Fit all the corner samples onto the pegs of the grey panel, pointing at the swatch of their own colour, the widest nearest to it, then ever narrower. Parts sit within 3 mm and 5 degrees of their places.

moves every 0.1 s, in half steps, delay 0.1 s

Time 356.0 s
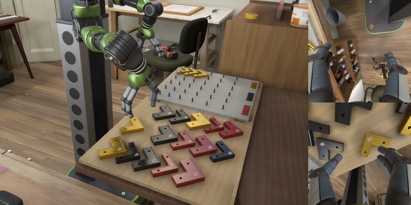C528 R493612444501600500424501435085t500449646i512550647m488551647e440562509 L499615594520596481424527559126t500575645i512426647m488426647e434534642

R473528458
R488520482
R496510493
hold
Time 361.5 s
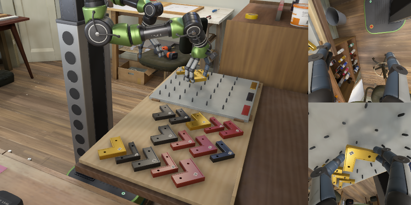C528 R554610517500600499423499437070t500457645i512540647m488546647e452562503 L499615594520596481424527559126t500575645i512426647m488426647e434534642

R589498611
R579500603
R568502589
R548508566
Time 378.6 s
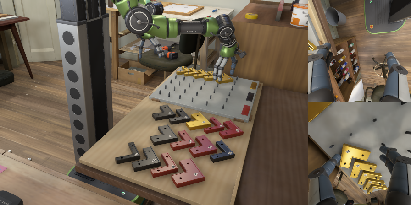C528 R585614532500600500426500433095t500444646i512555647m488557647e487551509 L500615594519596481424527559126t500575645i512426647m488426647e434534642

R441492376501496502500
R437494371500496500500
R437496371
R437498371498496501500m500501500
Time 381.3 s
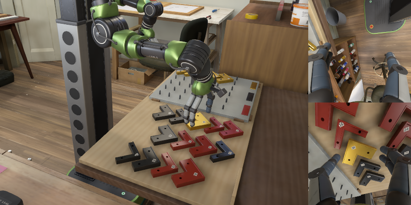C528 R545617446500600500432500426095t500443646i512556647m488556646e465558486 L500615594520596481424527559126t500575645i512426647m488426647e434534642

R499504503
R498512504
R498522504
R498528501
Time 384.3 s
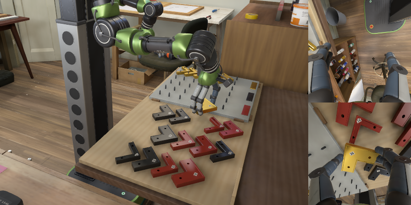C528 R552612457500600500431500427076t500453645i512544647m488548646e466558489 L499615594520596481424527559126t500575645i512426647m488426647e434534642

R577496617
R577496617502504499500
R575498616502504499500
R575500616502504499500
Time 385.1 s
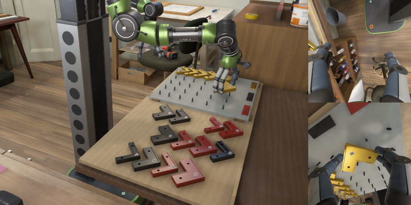C528 R579611496499600500428499430076t500453645i512544647m488548646e481554497 L500615594520596481424527559126t500575645i512426647m488426647e434534642

R580498615
R580496615502504499500
R573496608499504498500
R561500594499504498500
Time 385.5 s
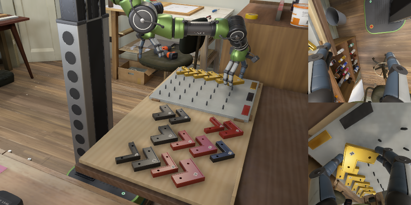C528 R593611516499600500427499432076t500453645i512544647m488548646e495547503 L500615594520596481424527559126t500575645i512426647m488426647e434534642

R541506571
R526510547
R511508524
hold
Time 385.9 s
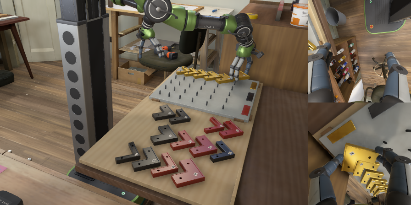C528 R602612530499600499426499433076t500453645i512544647m488548646e505539509 L500615594519596481424527559126t500575645i512426647m488426647e434534642

R498500501
hold
hold
hold
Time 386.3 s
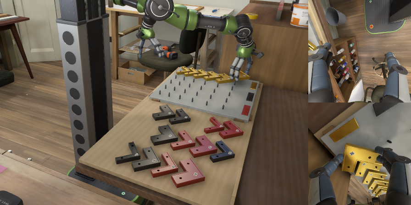C528 R603613531499600500426499433076t500453645i512544647m488548646e506538510 L500615594519596481424527559126t500575645i512426647m488426647e434534642

R497502499502502499500
R496506498
R496512498
R496516498
R497522499
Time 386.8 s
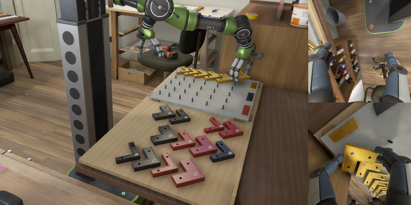C528 R603614531500600500425500434076t500453645i512544647m488548646e506538510 L500615594519596481424527559126t500575645i512426647m488426647e434534642

R497524499
R497524499
R496520498
R496514498
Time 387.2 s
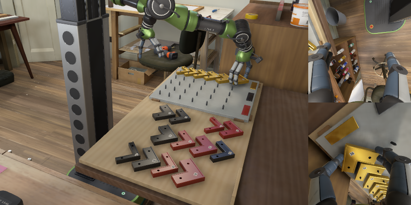C528 R603618531500600500425500434076t500453645i512544647m488548646e507537510 L500615594519596481424527559126t500575645i512426647m488426647e434534642

hold
hold
hold
hold
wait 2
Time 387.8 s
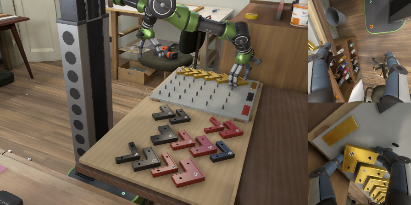C528 R603620531500600500425500434076t500453645i512544647m488548646e508536510 L500615594519596481424527559126t500575645i512426647m488426647e434534642

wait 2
Rt500503500i500499500m500495500
R497498499t500501500i500500501m500500501
R497494499t500499500i500502500m500502500
R497488499t500497500i500503500m500503500
R496480498t500496500i500504500m500503500
R493472493t500492500i500509500m500507500
R474464471t500494500m500505500
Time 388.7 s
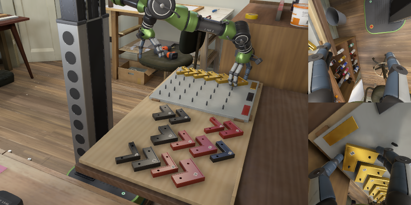C528 R603619531500600500425500434082t500450645i512546647m488551647e507537510 L500615594519596481424527559126t500575645i512426647m488426647e434534642

R453462447m500502500
R428472423500498500500m500499500
R414484405
R406492396
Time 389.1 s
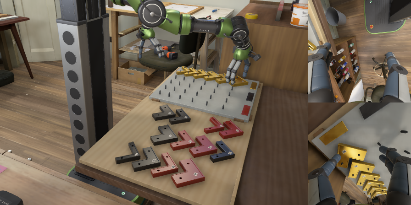C528 R597613524500600500425500434093t500445645i512554647m488555647e498545506 L500615594519596481424527559126t500575645i512426647m488426647e434534642

R405496395498498501500
R405498395
R406502396498498501500
R406500396
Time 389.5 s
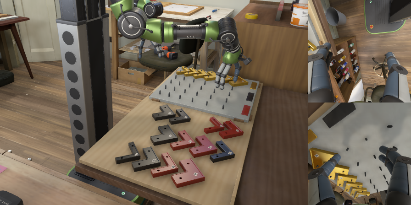C528 R581612506501600500426500433093t500444645i512554647m488555647e481554500 L500615594519596481424527559126t500575645i512426647m488426647e434534642

R404498398501498502500
R403498396
R403498396
R405502395498498501500
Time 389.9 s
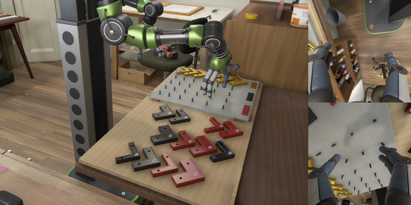C528 R565612489501600500427501432093t500444645i512554647m488555647e468559497 L500615594519596481424527559126t500575645i512426647m488426647e434534642

R408502395498496501500
R409500394
R409496394
R409496394
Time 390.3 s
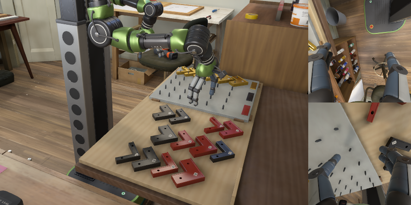C528 R549612471501600500428501431093t500444645i512554647m488555647e458561496 L499615594520596481424527559126t500575645i512426647m488426647e434534642

R407500394498498501500
R408502395
R409502397
R408502395499498503500
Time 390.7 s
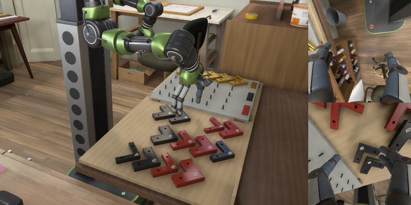C528 R534612453501600500428501430093t500444645i512554647m488555647e454561495 L499615594520596481424527559126t500575645i512426647m488426647e434534642

R405502395499498503500
R403502391
R403500391498498501500
R403500391
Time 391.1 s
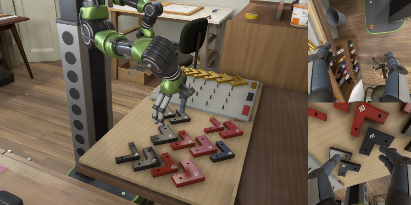C528 R518613435501600500429501429093t500444645i512554647m488555647e452561491 L499615594520596481424527559126t500575645i512426647m488426647e434534642

R407500394498498501500
R407498394499498503500
R409498397499498503500
R416502404499498503500
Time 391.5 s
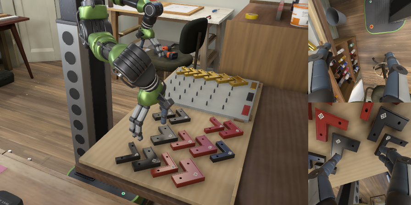C528 R501613417501600500430501429093t500444645i512554647m488555647e453559483 L499615594520596481424527559126t500575645i512426647m488426647e434534642

R428510418
R447520441498498501500
R468524466
R486518485
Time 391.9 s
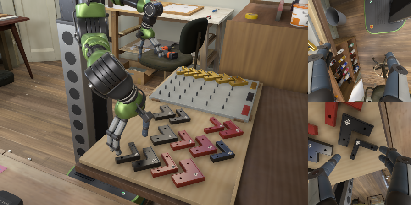C528 R488614402500600500431500428093t500444645i512554647m488555647e452556472 L499615593520596481424527559126t500575645i512426647m488426647e434534642

hold
hold
hold
hold
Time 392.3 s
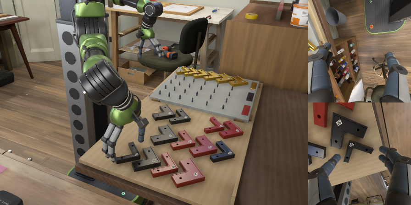C528 R487617400500600500431500428093t500444645i512554647m488555647e452556471 L499615594520596481424527559126t500575645i512426647m488426647e434534642

hold
R502498503
hold
hold
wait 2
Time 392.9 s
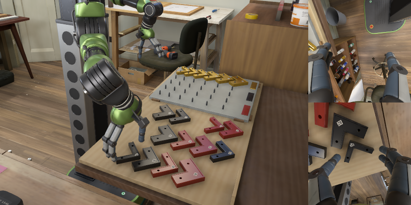C528 R487617400500600500431500428093t500444645i512554647m488555647e452556471 L499615594520596481424527559126t500575645i512426647m488426647e434534642

R501506504t500503501m500499500
R502514506500498500500t500507501i500497500m500496500
R502522506t500502500i500500499m500499500
R502526503t500504500i500497500m500497500
R501524502t500499500
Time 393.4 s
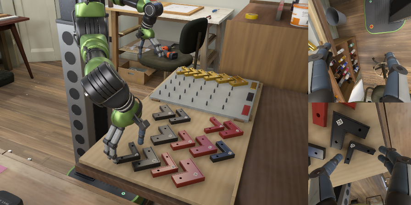C528 R487619401500600500432500427087t500449646i512553646m488552647e452556471 L499615594520596481424527559126t500575645i512426647m488426647e434534642

R500518500
R498510501t500499500
hold
hold
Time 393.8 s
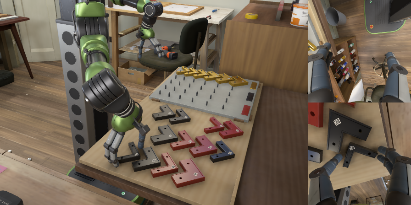C528 R487623401500600500432500427086t500448646i512551647m488551647e452556470 L499615593520596481424527559126t500575645i512426647m488426647e434534642

hold
R501500502t500504500i500496500m500496500
R501502502t500512500i500489500m500488500
Ri500489500m500488500
Rt500502500i500499500m500498500
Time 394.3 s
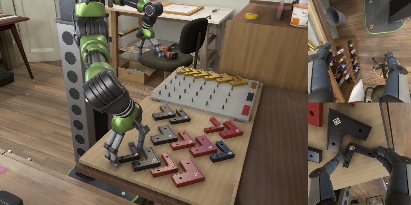C528 R487623401500600500432500427077t500453646i512547647m488546647e452556471 L499615594520596481424527559126t500575645i512426647m488426647e434534642

Rt500503500i500499500m500497500
Rt500505500i500498500m500496500
hold
Rt500507499i500495499m500493499
hold
Rt500507499i500496499m500492499
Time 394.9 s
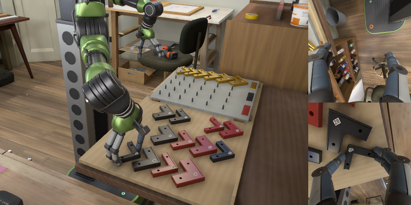C528 R487623401500600500432500427066t500458646i512540646m488543647e452556470 L499615594520596481424527559126t500575645i512426647m488426647e434534642

Ri500497500m500491499
R498494501
R498478501
R499460506
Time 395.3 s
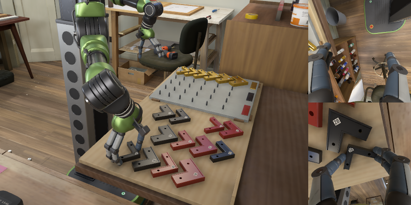C528 R487623401500600500432500427066t500459645i512539646m488543646e452556470 L499615594520596481424527559126t500575645i512426647m488426647e434534642

R503440527500502500500
R511434553499504498500
R521446587
R530464612500502500500
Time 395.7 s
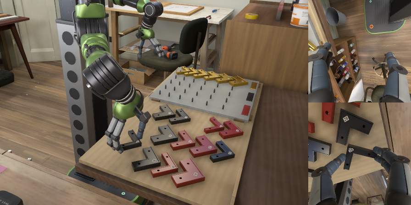C528 R488613406500600499431500428066t500459645i512539646m488543646e451557475 L499615593520596481424527559126t500575645i512426647m488426647e434534642

R538482628503500501500
R540492634
R543498635503502501500
R544500636
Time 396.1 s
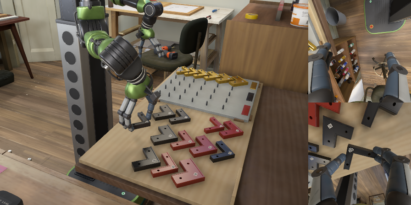C528 R495610427500600499430500428066t500459645i512539646m488543646e448561491 L499615594520596481424527559126t500575645i512426647m488426647e434534642

R543500635502504499500
R541500633
R541502633
R541502633502502499500
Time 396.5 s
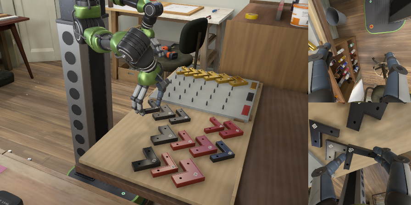C528 R502610449500600500429499429066t500459645i512539646m488543646e442562506 L499615594520596481424527559126t500575645i512426647m488426647e434534642

R541502636
R541500636502504499500
R540500634
R541498633501504497500
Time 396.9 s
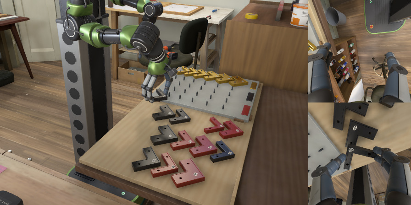C528 R510610472499600500428499431066t500459645i512539646m488543646e432561513 L499615594520596481424527559126t500575645i512426647m488426647e434534642

R543500632
R545502631
R543504632502502499500
R541504633
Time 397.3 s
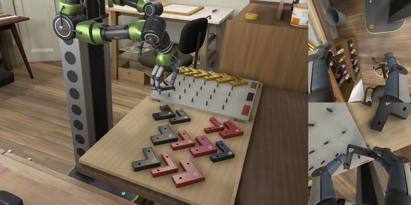C528 R517610495499600499427499432066t500459645i512539646m488543646e423560511 L499615594520596481424527559126t500575645i512426647m488426647e434534642

R540502631502504499500
R539502630
R537502619
R532504603502502499500
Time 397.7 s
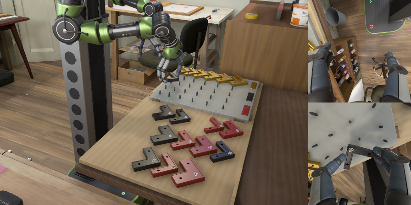C528 R523611517499600499426499433066t500459645i512539646m488543646e424560503 L499615594520596481424527559126t500575645i512426647m488426647e434534642

R526508576
R519512552
R511510528
hold
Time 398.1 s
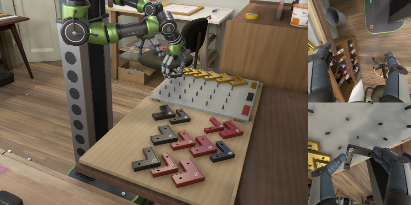C528 R528612529499600499425499433066t500459645i512539646m488543646e430561500 L499615594520596481424527559126t500575645i512426647m488426647e434534642

hold
R500500500502500499500
hold
hold
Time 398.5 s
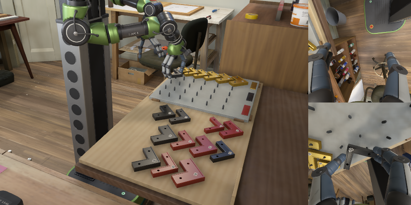C528 R528613530500600500425500433066t500459645i512539646m488543646e431561500 L499615594520596481424527559126t500575645i512426647m488426647e434534642

R500504500
R500510500
R498516501
R498520501
R500522500
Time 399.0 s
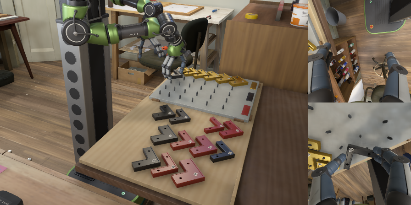C528 R528614531500600500425500433066t500459645i512539646m488543646e431561500 L499615594520596481424527559126t500575645i512426647m488426647e434534642

R500524500
R500524500
R501522502
R501516502
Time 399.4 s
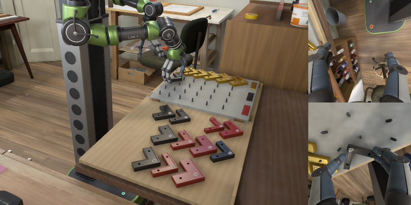C528 R528618531500600500425500433066t500459645i512539646m488543646e431561500 L499615594520596481424527559126t500575645i512426647m488426647e434534642

hold
hold
hold
R498500501t500505500i500498500m500493500
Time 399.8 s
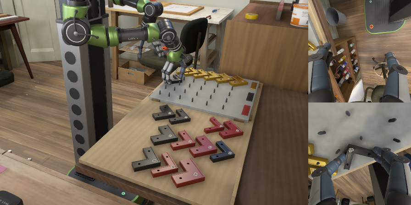C528 R528620531500600500425500433065t500459645i512540646m488543646e431561500 L499615594520596481424527559126t500575645i512426647m488426647e434534642

R497498499t500502500i500499500m500498500
R497494499t500499500i500501500m500501500
R499488498t500498500i500502500m500502500
R500478500t500497500i500504500m500503500
R501470494t500496500i500505500m500504500
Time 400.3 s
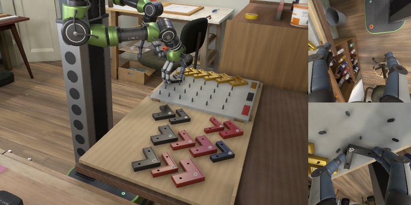C528 R528619531500600500425500433069t500457645i512541646m488545646e431561500 L499615594520596481424527559126t500575645i512426647m488426647e434534642

R507464467t500492500i500510500m500506500
R516462432t500494500i500507500m500503500
R522470398i500504500
R525482374
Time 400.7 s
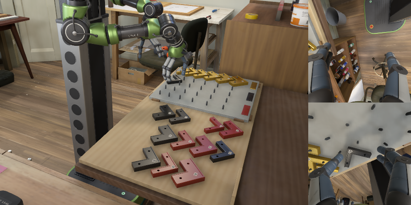C528 R530613524500600500425500433083t500450645i512549647m488550646e431561501 L499615594520596481424527559126t500575645i512426647m488426647e434534642

R529494362
R530500359
R531502361
R529504362
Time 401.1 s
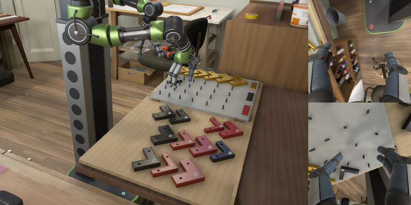C528 R535612501500600501425501433083t500450645i512550647m488550646e435562504 L499615594520596481424527559126t500575645i512426647m488426647e434534642

R532502362
R533500361
R534498358
R534498358
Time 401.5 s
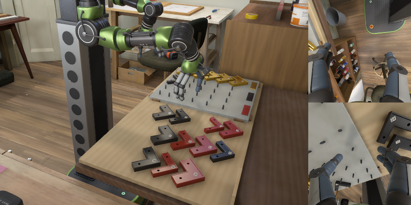C528 R540612478500600501425501433083t500450645i512550647m488550646e446562502 L499615594520596481424527559126t500575645i512426647m488426647e434534642

R531498358
R530498359
R531498361
R532498362
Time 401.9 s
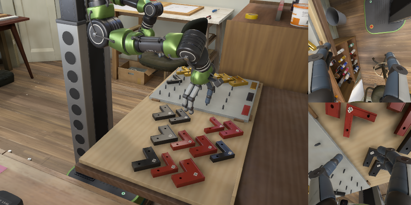C528 R545612454500600501425500433083t500450645i512550647m488550646e460560492 L499615594520596481424527559126t500575645i512426647m488426647e434534642

R532496362
R527494363
R526494361
R530496363
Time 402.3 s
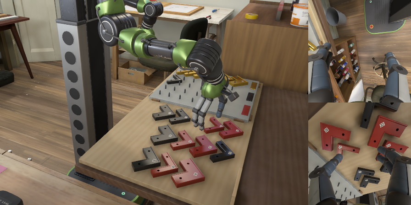C528 R551612430500600501425500433083t500450645i512550647m488550646e472554478 L500615594520596481424527559126t500575645i512426647m488426647e434534642

R529502373
R525512393
R516522425
R508526457497502499500
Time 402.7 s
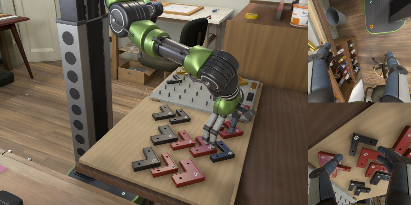C528 R556613409500600501425500433083t500450645i512550647m488550646e484541460 L500615593520596481424527559126t500575645i512426647m488426647e434534642

R501520483
hold
hold
hold
